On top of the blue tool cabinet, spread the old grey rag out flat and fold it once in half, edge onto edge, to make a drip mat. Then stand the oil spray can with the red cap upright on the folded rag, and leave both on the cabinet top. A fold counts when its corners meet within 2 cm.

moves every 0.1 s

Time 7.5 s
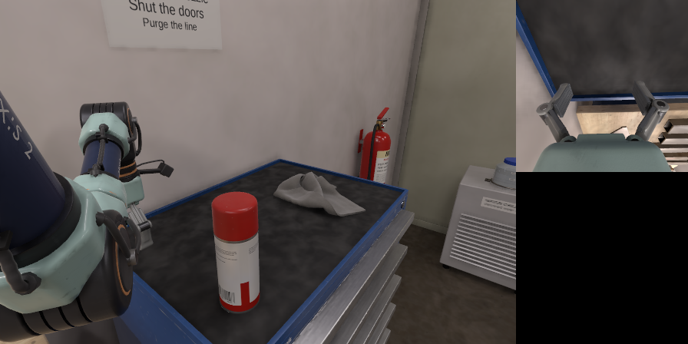C521 R434580372500600500575500434096e456541302

hold
R500498500
R500492500e500493500
R500485500e500484500
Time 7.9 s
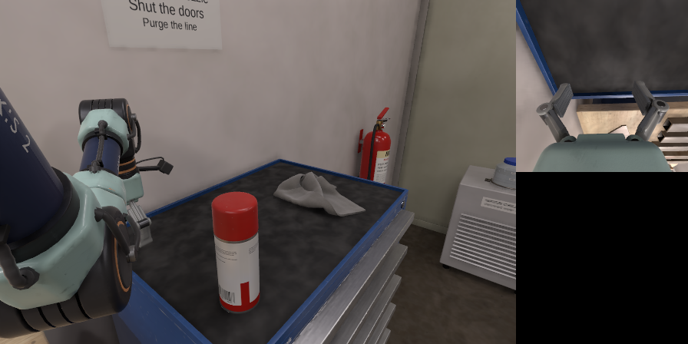C521 R434577372500600500575500434096e456540302

R500479500e500479500
R500475500e500478501
R500475500e500478501
R500476500e500478501
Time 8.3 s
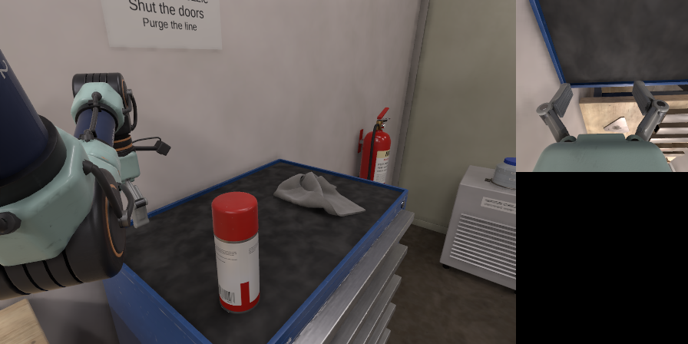C521 R434567372500600500575500434096e455531302

R500479500e500479500
R500480500e500479500
R500479500e500479500
R500481500e500480500
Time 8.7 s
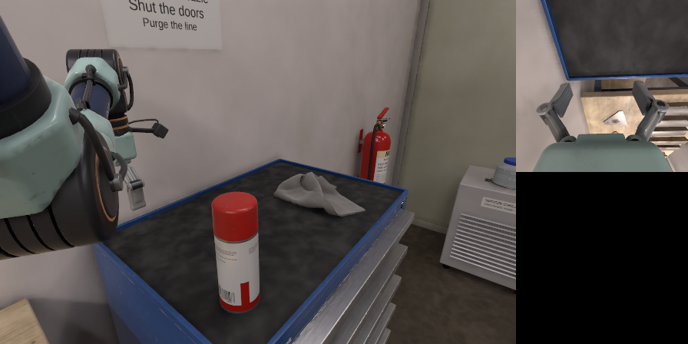C521 R434557372500600500575500434096e455522302

R500480500e500479500
R500480500e500479500
R500482500e500480499
R500487500e500482498
